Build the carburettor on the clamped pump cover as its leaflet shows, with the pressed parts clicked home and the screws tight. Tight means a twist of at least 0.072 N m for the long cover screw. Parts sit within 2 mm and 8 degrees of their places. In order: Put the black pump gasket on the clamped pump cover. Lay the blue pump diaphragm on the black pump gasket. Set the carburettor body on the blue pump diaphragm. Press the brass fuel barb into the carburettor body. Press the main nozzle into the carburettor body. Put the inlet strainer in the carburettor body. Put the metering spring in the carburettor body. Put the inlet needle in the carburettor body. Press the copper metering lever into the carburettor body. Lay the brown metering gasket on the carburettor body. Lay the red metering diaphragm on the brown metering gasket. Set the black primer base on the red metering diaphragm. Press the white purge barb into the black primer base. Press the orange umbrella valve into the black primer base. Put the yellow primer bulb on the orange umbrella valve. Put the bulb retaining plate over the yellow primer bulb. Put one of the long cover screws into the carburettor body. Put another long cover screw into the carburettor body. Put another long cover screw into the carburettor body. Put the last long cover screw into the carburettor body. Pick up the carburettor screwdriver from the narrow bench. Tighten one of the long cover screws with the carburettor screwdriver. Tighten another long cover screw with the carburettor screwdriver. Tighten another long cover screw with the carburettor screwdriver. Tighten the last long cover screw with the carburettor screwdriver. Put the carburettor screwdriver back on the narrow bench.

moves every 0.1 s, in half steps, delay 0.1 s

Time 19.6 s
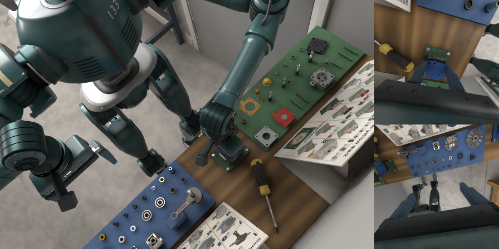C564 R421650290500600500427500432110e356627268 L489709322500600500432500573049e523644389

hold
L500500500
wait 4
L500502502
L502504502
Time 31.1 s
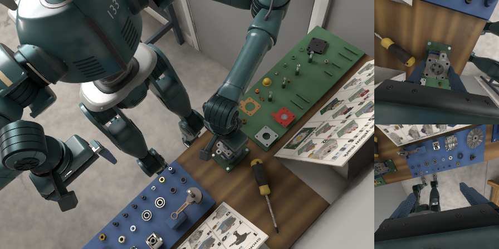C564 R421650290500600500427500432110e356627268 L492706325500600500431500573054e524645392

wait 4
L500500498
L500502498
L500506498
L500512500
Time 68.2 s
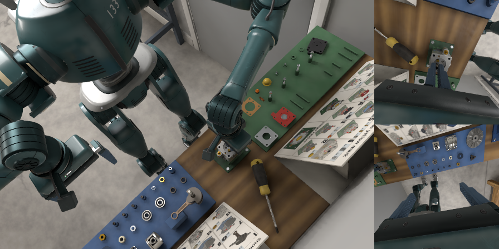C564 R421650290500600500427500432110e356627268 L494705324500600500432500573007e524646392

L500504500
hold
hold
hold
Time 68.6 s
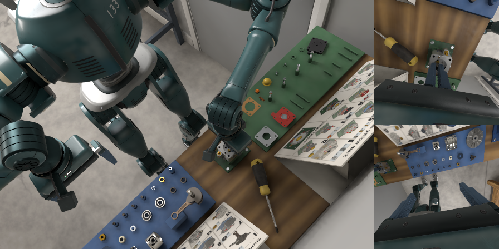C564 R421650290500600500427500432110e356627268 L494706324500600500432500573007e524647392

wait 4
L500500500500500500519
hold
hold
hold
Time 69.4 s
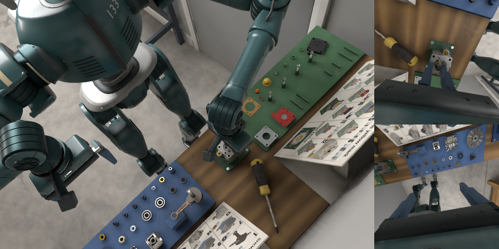C564 R421650290500600500427500432110e356627268 L494706324500600500432500573026e524647392

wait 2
L500498500
L500494500
L502482502
L505466507
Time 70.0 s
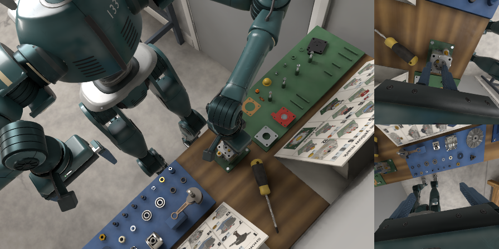C564 R421650290500600500427500432110e356627268 L494705324500600500432500573026e524646392

L513460525
L526466547
L539482570
L548502583
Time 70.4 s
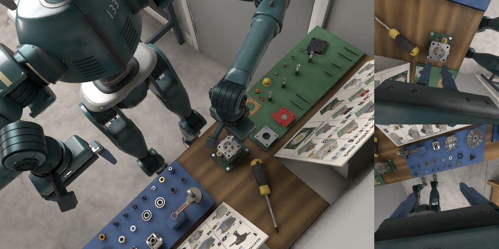C564 R421650290500600500427500432110e356627268 L498698331500600499432501573026e527643398

L553516588
L553520588
L551518588
L551514588
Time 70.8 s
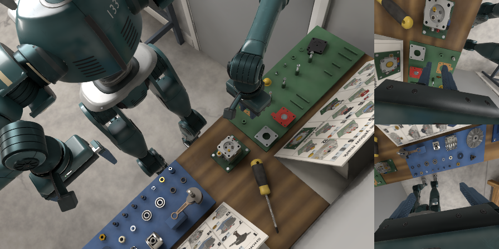C564 R421650290500600500427500432110e356627268 L510701351500600499432500573026e531643424

L553514590
L558516592
L555518590
L553518586500498500500
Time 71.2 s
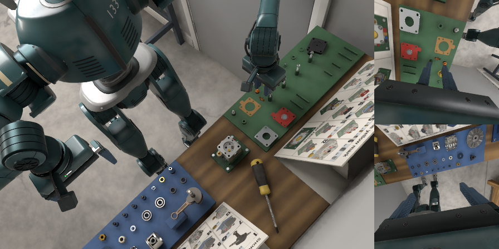C564 R421650290500600500427500432110e356627268 L521704371500600499432500573026e528641445

L550520582
L546526579
L536534564
L523542541
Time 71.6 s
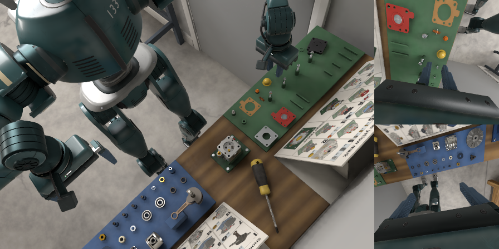C564 R421650290500600500427500432110e356627268 L530710387500600499431500573026e522639460

L513538523
L505524509
L500510502
hold
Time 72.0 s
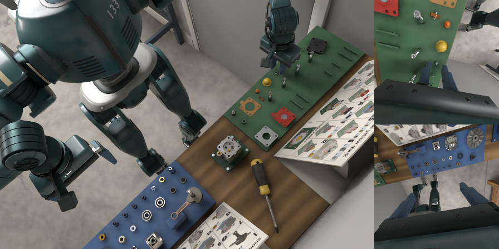C564 R421650290500600500427500432110e356627268 L532715390500600499431500573026e521640461

hold
hold
L500500500
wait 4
L502502500
L502508500
L500512500
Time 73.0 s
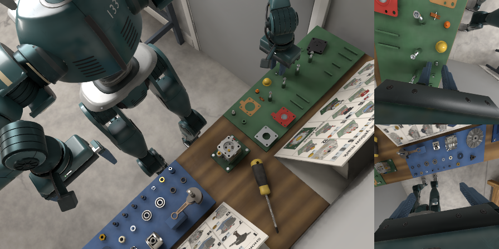C564 R421650290500600500427500432110e356627268 L532715390500600499431500573026e521640461

L500512500
L500508500
L500504500
hold
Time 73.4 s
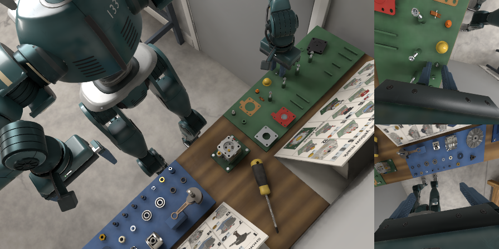C564 R421650290500600500427500432110e356627268 L532718390500600499431500573026e521640461

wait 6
L500500500500500500474
hold
hold
hold
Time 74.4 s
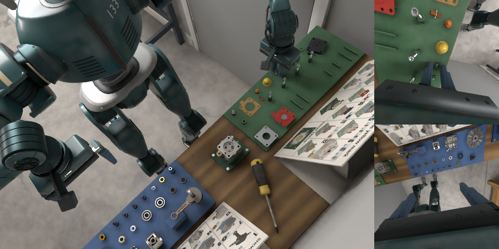C564 R421650290500600500427500432110e356627268 L532718390500600499431500573011e521640461

hold
hold
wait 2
L500494502
L500486500
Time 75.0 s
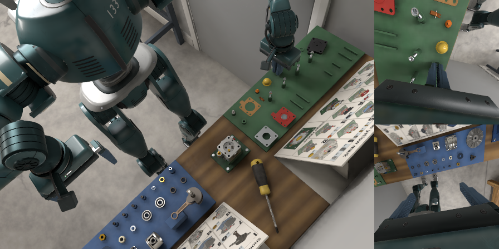C564 R421650290500600500427500432110e356627268 L532718390500600499431500573004e521640461

L493468491
L483454478
L468452454
L455458429
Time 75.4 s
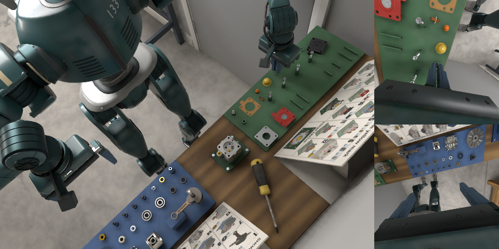C564 R421650290500600500427500432110e356627268 L530710387500600499431501573004e522640458

L445470412
L440480405
L440486405
L440484403500500500500e521510389
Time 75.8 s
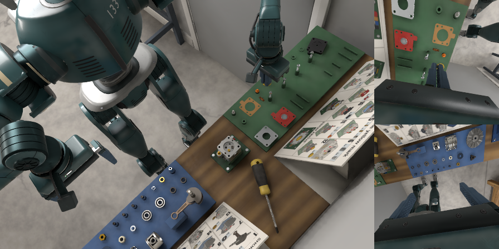C564 R421650290500600500427500432110e356627268 L520705371500600500431500573004e527643445

L437484401
L436482401
L434480405
L435478411
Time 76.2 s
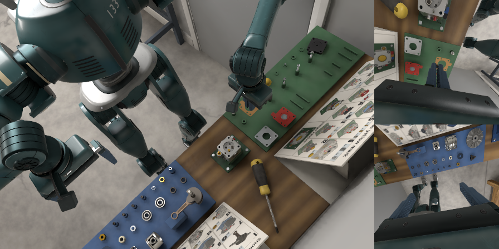C564 R421650290500600500427500432110e356627268 L505701347500600500431500573004e530645415

L437484413
L443492414
L456508433
L470524455
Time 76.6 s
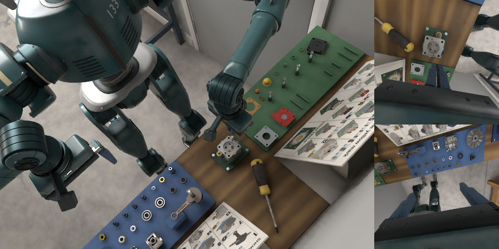C564 R421650290500600500427500432110e356627268 L494698331500600500431500573004e527646399

L485526478
L495518493
L500510500
hold
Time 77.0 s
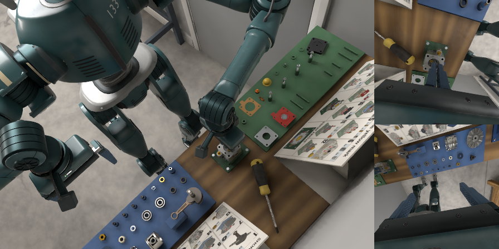C564 R421650290500600500427500432110e356627268 L490703325500600500431500573004e524648392

hold
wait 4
L500500498
L500502496
L500506496
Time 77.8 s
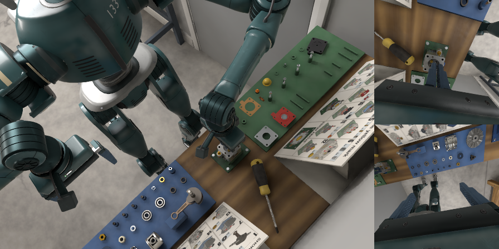C564 R421650290500600500427500432110e356627268 L490703325500600500431500573004e523648392

L500512498
L500514498
L500510498
L498506500
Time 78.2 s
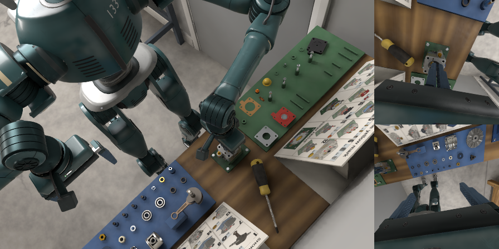C564 R421650290500600500427500432110e356627268 L490705324500600500431500573004e523650392

hold
hold
hold
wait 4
L500500500500500500515
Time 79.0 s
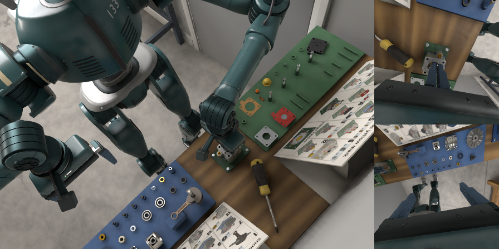C564 R421650290500600500427500432110e356627268 L490706325500600500431500573004e523650392

L500500500500500500505
hold
hold
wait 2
L500500500500500500491
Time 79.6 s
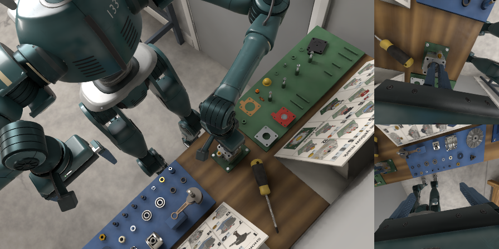C564 R421650290500600500427500432110e356627268 L490706325500600500431500573009e523650392

hold
hold
hold
hold
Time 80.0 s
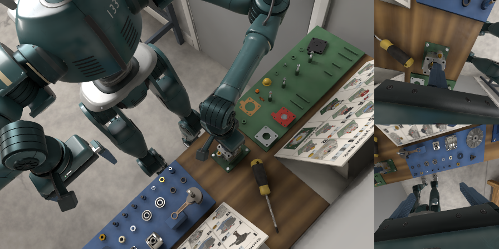C564 R421650290500600500427500432110e356627268 L490706325500600500431500573000e523650392

hold
L500494500500500500526
L502488502
L510474513
L519464526
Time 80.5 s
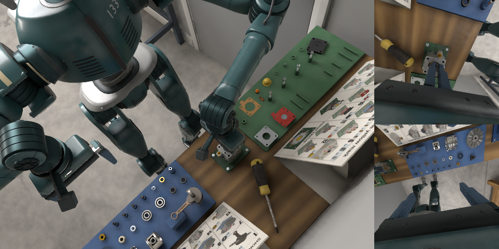C564 R421650290500600500427500432110e356627268 L490705325500600500431500573012e523649392

L538470550
L553488574
L561498587
L562504591
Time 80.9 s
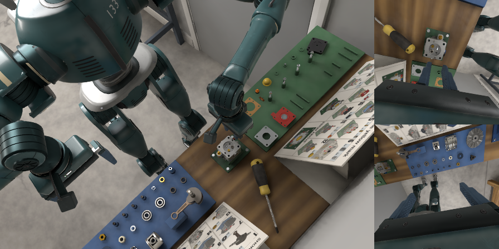C564 R421650290500600500427500432110e356627268 L497699335500600499431500573026e528646403

L564508591
L564514591
L562514591
L562514591
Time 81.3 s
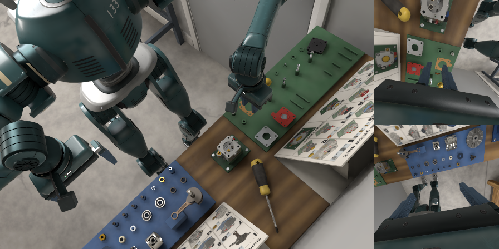C564 R421650290500600500427500432110e356627268 L510701354500600499431501573026e530645426

L563510589
L565510589
L563510587
L561514587
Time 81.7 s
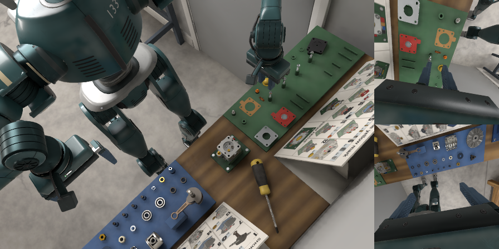C564 R421650290500600500427500432110e356627268 L523703373500600499431500573026e527642448

L559522585
L558532580
L541544557
L524548533
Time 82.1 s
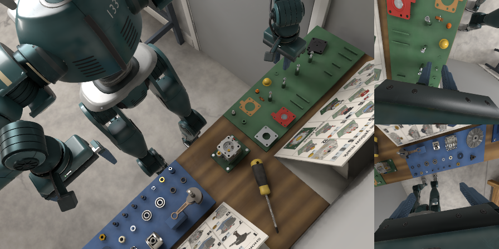C564 R421650290500600500427500432110e356627268 L536708390500600499431500573026e520639463

L510536513
L504518503
L500506500
hold
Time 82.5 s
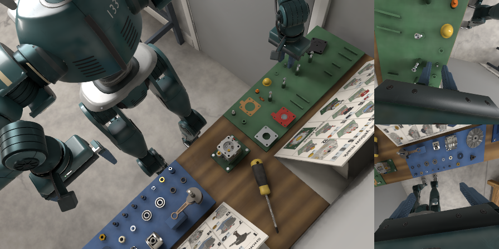C564 R421650290500600500427500432110e356627268 L539715395500600500431500573026e519639464

hold
L500500500
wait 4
L498502500
L498506502
L496512502
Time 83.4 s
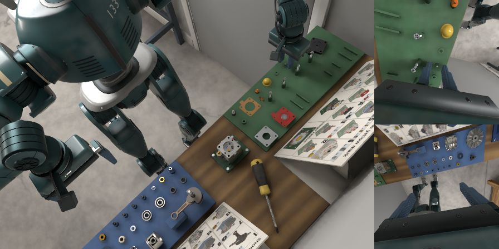C564 R421650290500600500427500432110e356627268 L539716395500600500431500573026e519639464

L498512502
L498508500
L500504500
hold
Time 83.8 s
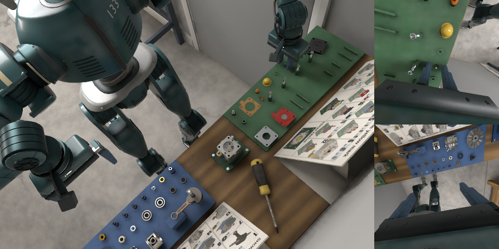C564 R421650290500600500427500432110e356627268 L538718395500600500431500573026e519639464

hold
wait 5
L500500500500500500474
hold
hold
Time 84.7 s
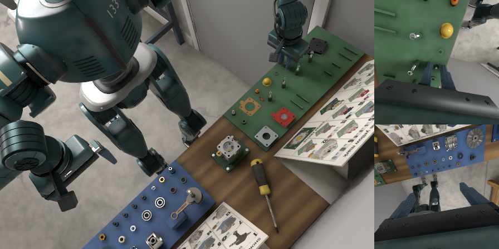C564 R421650290500600500427500432110e356627268 L538718395500600500431500573016e519639464

hold
hold
hold
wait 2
L500496500
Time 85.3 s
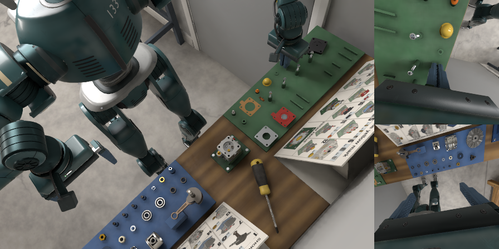C564 R421650290500600500427500432110e356627268 L538718395500600500431500573003e519639464

L498488498
L493470493
L486456482
L473452459
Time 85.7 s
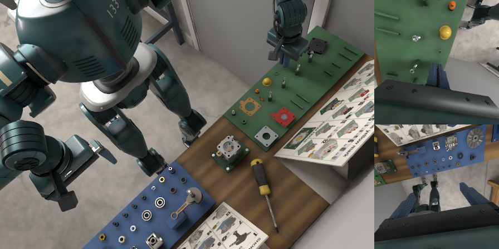C564 R421650290500600500427500432110e356627268 L537714394500600500431500573003e519639464

L456458435
L444468420
L439478417
L439482413
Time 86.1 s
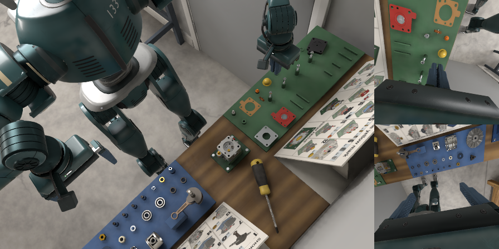C564 R421650290500600500427500432110e356627268 L528706381500600500431500573003e523641457

L438482409
L438484409e524514400
L439484411
L439484411
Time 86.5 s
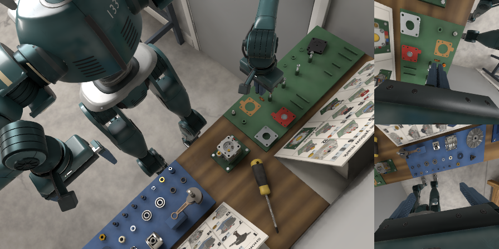C564 R421650290500600500427500432110e356627268 L515702362500600500431500573003e529645438

L440484409
L440484409
L440484409
L441492413
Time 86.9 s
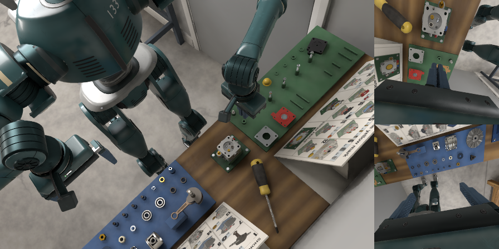C564 R421650290500600500427500432110e356627268 L502699343500600500431500573003e530648415

L444502418
L456520439
L473530463
L488528483
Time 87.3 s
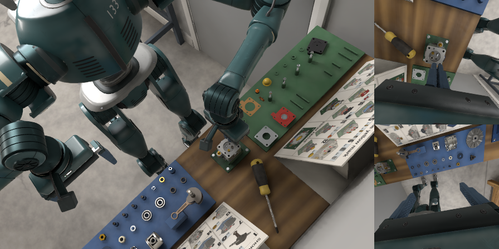C564 R421650290500600500427500432110e356627268 L492701327500600500431500573003e524650395

L495516495
hold
hold
hold
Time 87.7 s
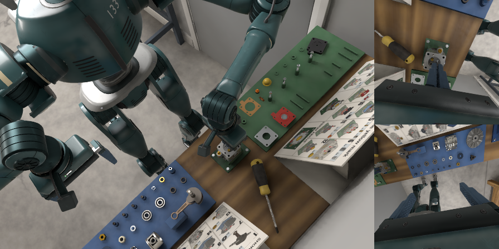C564 R421650290500600500427500432110e356627268 L491703326500600500431500573003e524651394

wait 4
L500502500
L502504500
L502506500
L502510500
L502512500
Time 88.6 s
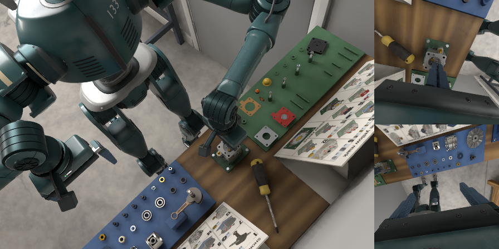C564 R421650290500600500427500432110e356627268 L491704326500600500431500573003e524652394

L502510500
L500506500
hold
hold
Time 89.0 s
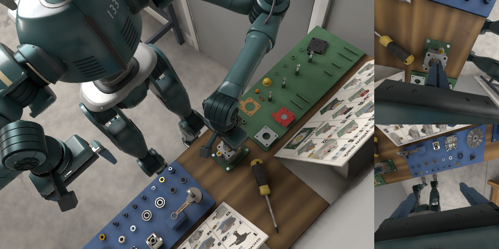C564 R421650290500600500427500432110e356627268 L492706326500600500431500573003e523652394

hold
hold
hold
hold
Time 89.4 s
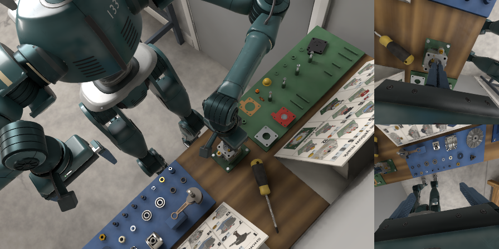C564 R421650290500600500427500432110e356627268 L492706326500600500431500573003e523652394

hold
L500500500500500500515
L500500500500500500506
hold
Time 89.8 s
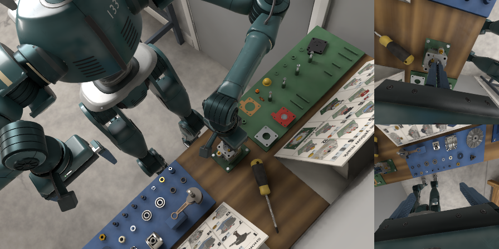C564 R421650290500600500427500432110e356627268 L492706326500600500431500573009e523652394

hold
hold
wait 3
L500500500500500500491
hold
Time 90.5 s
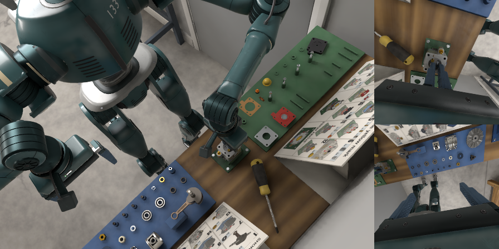C564 R421650290500600500427500432110e356627268 L492706326500600500431500573009e523652394

hold
hold
hold
hold
L500498500500500500526
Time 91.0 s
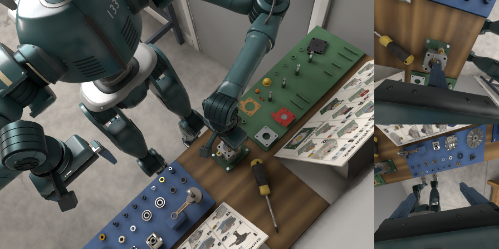C564 R421650290500600500427500432110e356627268 L492706326500600500431500573000e523652394

L500490502
L503474508500494500500
L510460515500484500500
L524460535500464500500
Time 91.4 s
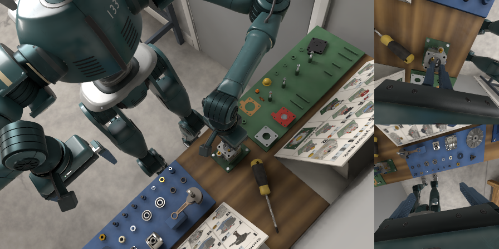C564 R421650290500600500427500432110e356627268 L492702327500600500429500571021e525650396

L537468558500444500500
L547484575500432500500
L552500580500430500500
L554508582500428500500
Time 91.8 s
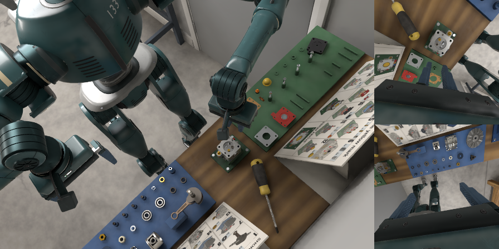C564 R421650290500600500427500432110e356627268 L500697340500600499407501537026e529649412

L554512582502428500500
L552512580502430500500
L550514579500430500500
L545526571500432500500
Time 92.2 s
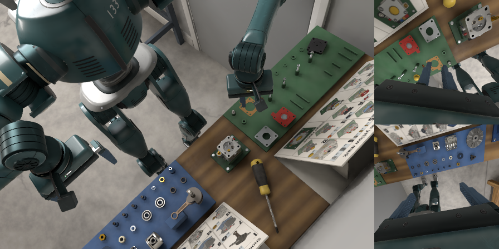C564 R421650290500600500427500432110e356627268 L510699355501600500400501492026e530649427

L540542562500438500500
L525552539500456500500
L510550519500474500500
L500536504502490500500
